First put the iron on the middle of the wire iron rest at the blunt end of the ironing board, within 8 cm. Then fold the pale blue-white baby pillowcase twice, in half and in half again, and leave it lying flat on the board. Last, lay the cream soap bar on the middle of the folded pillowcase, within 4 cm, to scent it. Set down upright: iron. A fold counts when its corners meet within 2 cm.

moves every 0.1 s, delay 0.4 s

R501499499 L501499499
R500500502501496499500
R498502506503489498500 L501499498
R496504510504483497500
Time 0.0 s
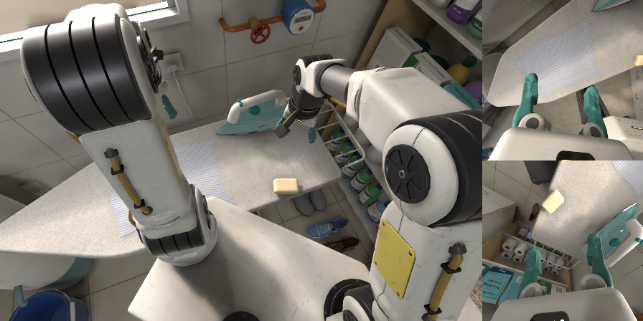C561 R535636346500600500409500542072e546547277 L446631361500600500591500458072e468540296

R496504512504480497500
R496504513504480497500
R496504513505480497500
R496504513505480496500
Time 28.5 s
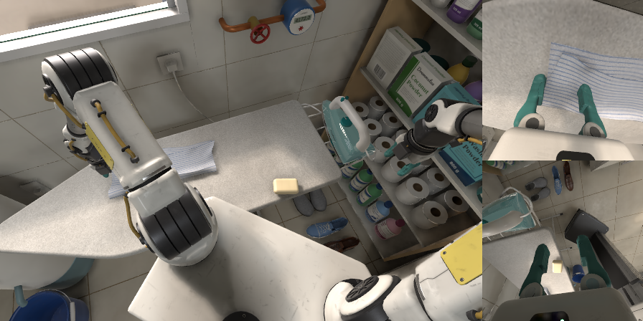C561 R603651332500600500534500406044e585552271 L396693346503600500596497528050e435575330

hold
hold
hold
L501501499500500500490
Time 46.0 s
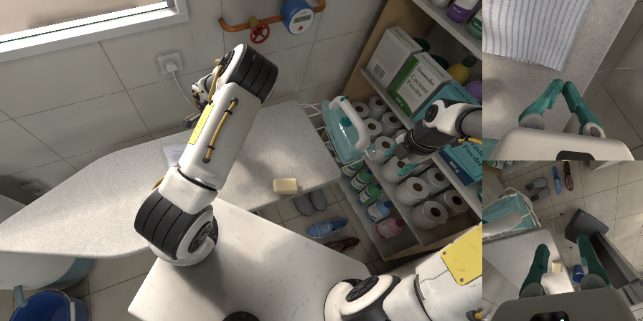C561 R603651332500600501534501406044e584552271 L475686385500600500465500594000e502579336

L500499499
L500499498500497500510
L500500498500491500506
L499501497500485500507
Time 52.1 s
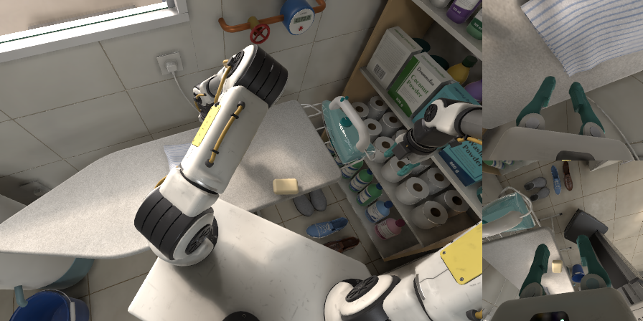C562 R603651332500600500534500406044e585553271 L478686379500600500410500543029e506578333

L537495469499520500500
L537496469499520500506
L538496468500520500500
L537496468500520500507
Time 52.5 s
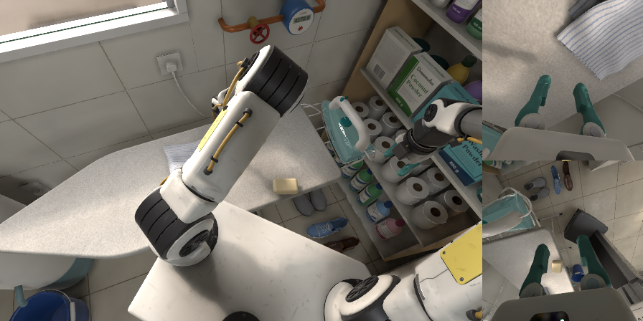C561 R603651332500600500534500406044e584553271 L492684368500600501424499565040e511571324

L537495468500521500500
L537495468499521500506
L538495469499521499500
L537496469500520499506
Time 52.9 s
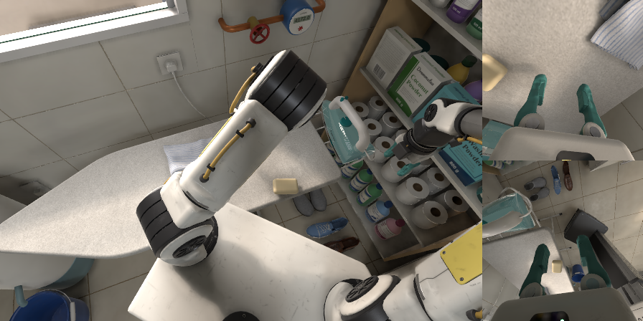C561 R603651332500600500534500406044e584553271 L506683356500600501444499583053e515565315

L537496469500520500500
L535496470500519500505
L532496472499518500500
L524497479500513499500
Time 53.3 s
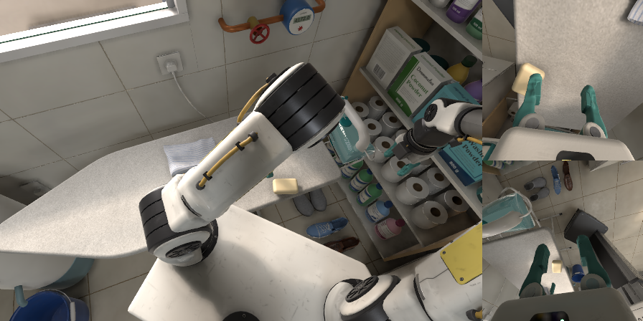C561 R603651332500600500534500406044e584553272 L520681345500600500469500595066e518562305

L512498489500507500500
hold
hold
hold
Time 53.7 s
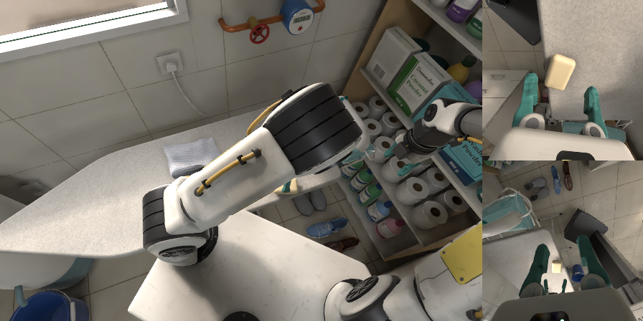C561 R603651332500600500534500406044e584553272 L533680334500600500493500600072e520561296

hold
hold
hold
hold
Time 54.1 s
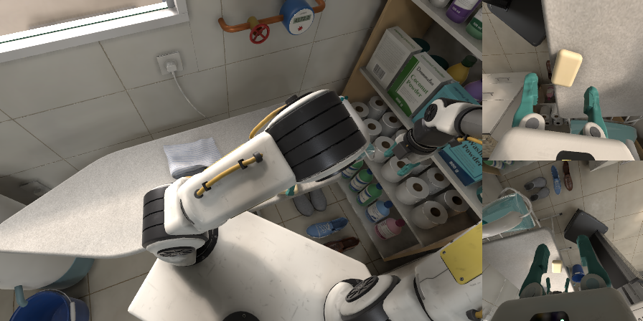C561 R603651332500600500534500406044e584553272 L536679332499600500497500600072e521561293

L498499500
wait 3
L500514501e508511506
L501527503e514521514
L501534503500501500500e515526519
L501531502e511522518
L500528501e508520517
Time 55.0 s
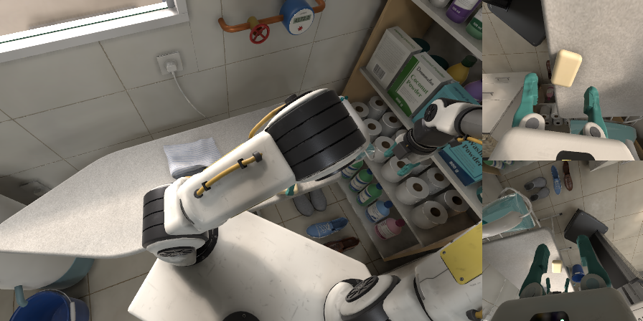C561 R603651332500600500534500406044e584553272 L535679332500600500497500600072e520560294

L499523500e506517515
L499514499e503511510
L499506499e501505505
L499500499500500499500e500501501
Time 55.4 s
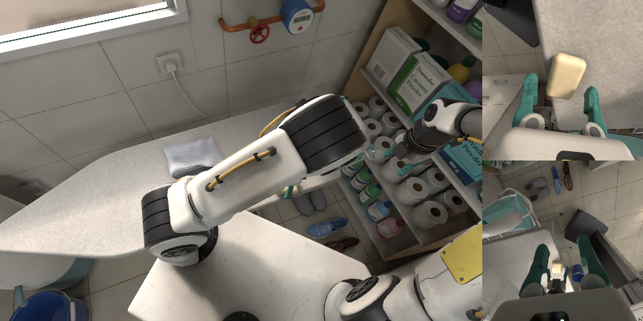C561 R603651332500600500534500406044e584553271 L536692333499600500498500600072e525568299

L499499499500500499468
hold
hold
hold
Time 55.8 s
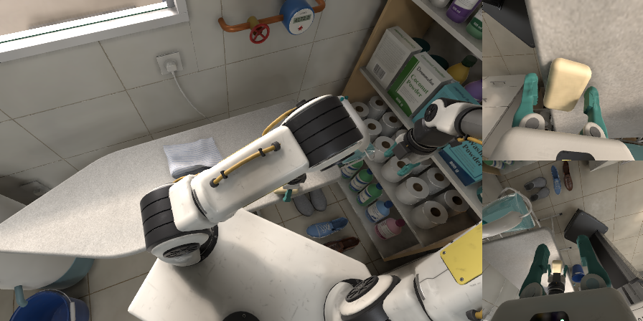C561 R603651332500600500534500406044e584552271 L536697333499600500498500600072e527573303

hold
hold
hold
hold
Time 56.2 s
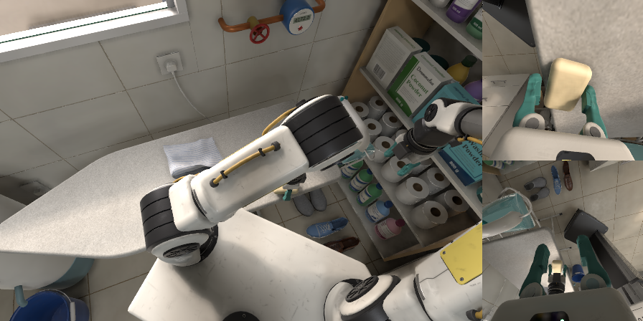C561 R603651332500600500534500406044e584553272 L536697333500600500498500600053e527573303

L498484500
L496469501
L488457503500499500500
L477458506500497501500
L462469512500495501500
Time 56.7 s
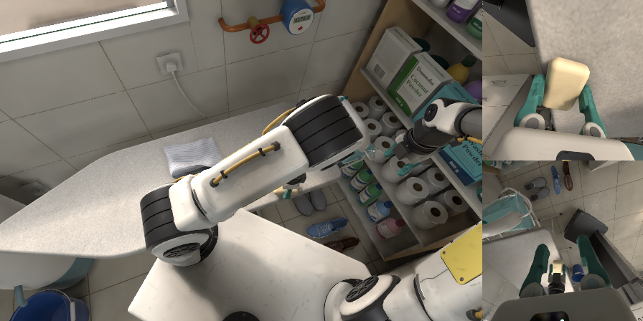C561 R603651332500600500534500406044e584553271 L536697333500600500498500600051e527573303

L450483518500493500500
L442494521500491500500
L439498521500491500500
L439499520500492501500
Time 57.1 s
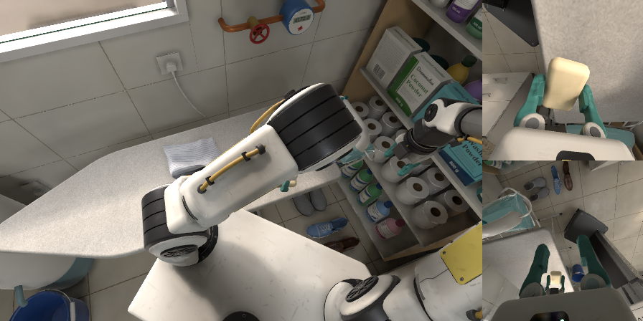C561 R603651332500600500534500406044e584553272 L531682335500600500496500600051e521563298

L440499520500492500500
L440499519500492500500
L440500520500491500500
L440500520500491501500
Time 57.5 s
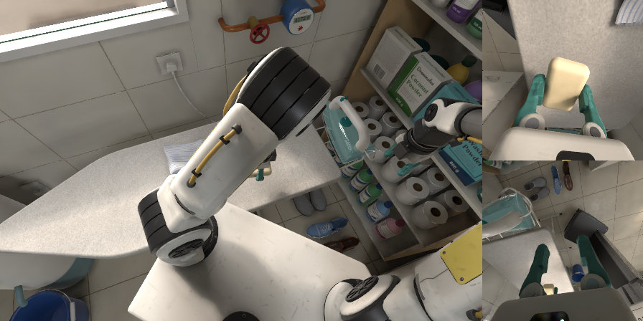C561 R603651332500600500534500406044e584553271 L510680343500600500485500599051e512557306

L440500521500492501500
L441499520500492501500e479510524
L441501520500492500500e479512524
L450508516501493500500
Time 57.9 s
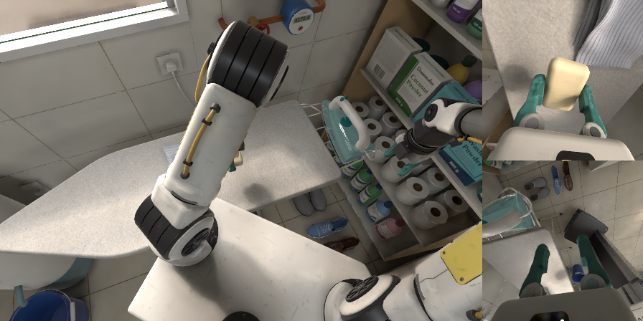C561 R603651332500600500534500406044e584552271 L488680351501600500474500597051e502557318

L461517512501494500500
L477523507
L489525503
L497521501
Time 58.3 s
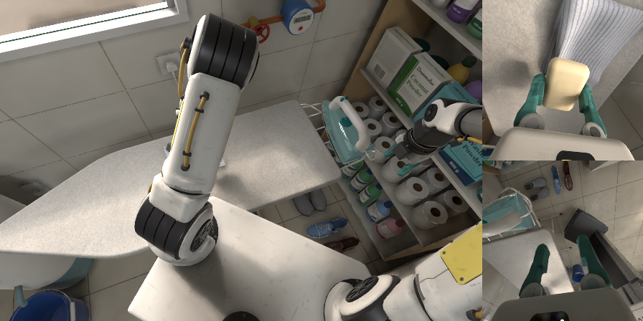C561 R603651332500600500534500406044e584552271 L466680358500600499464501593051e493560327

L500517499
L501513499
L501512499
L500507499
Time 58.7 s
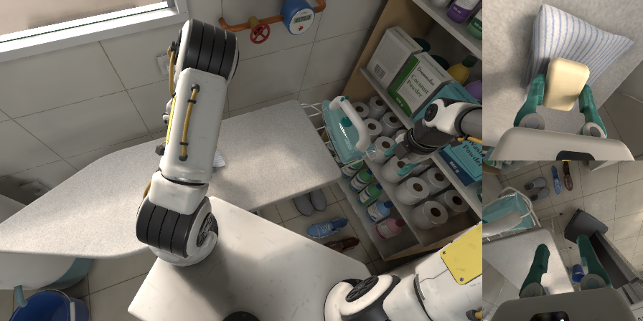C561 R603651332500600500534500406044e585552271 L457689361500600500460500592051e486567336

L500503499
hold
hold
hold
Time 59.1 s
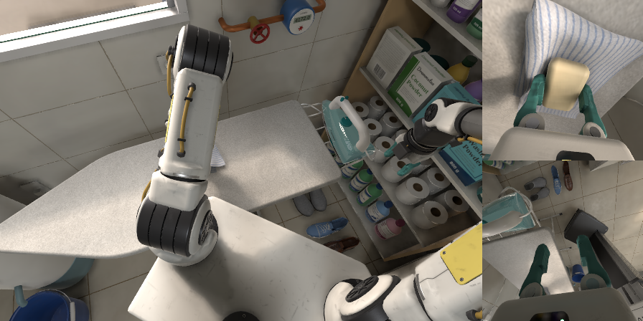C561 R603651332500600500534500406044e584552271 L457695361500600500460500592051e483572339

hold
L501499499
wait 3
L500499499500500500512
hold
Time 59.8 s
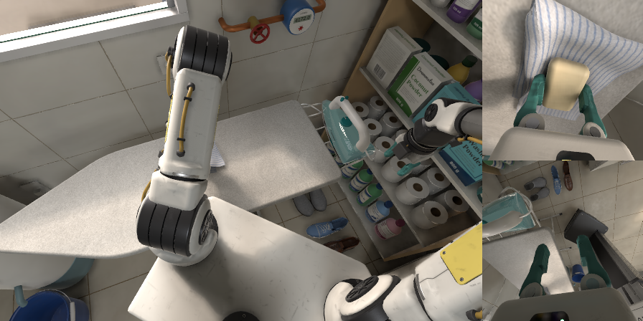C561 R603651332500600500534500406044e584552271 L457695361500600500460500592051e483572340

hold
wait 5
L500498498
L500488498
L500477499
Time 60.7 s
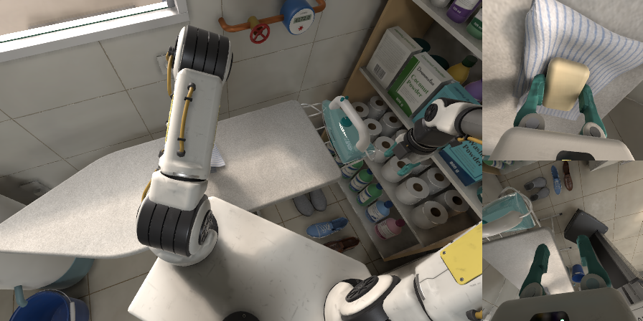C561 R603651332500600500534500406044e584552271 L458695361500600500460500592052e483572340

L500467499
L500463498500500500506
L500458499
L500456499500500500509
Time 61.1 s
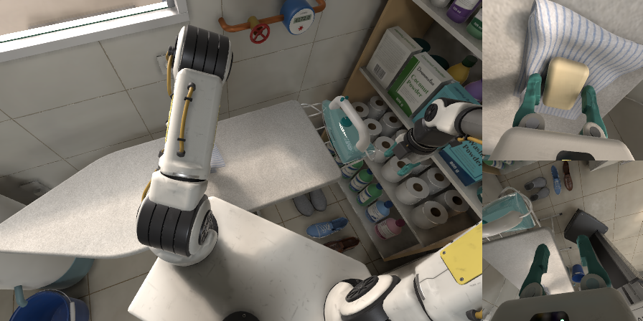C561 R603651332500600500534500406044e584552271 L458694361500600500460500592063e484571339

L500460499
L500468499499500500500
L499481499
hold
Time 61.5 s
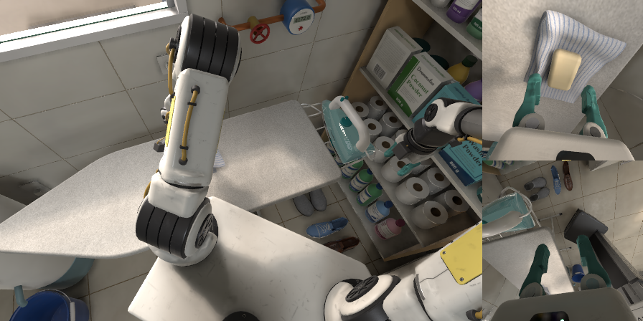C561 R603651332500600500534500406044e584553271 L458680361500600501461499592063e487562331

hold
hold
hold
L509499507
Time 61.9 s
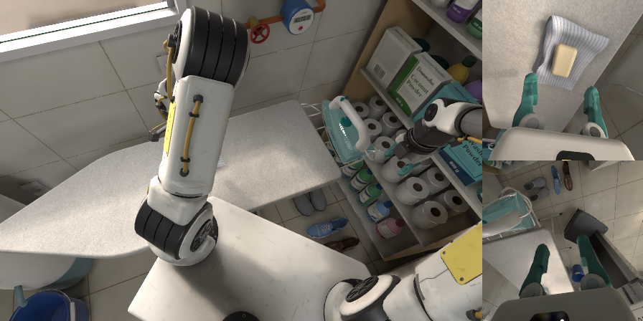C561 R603651332500600500534500406044e584553272 L458668361500600500461500592072e490555323

L519500515
L528500523
L532501525
L534501528
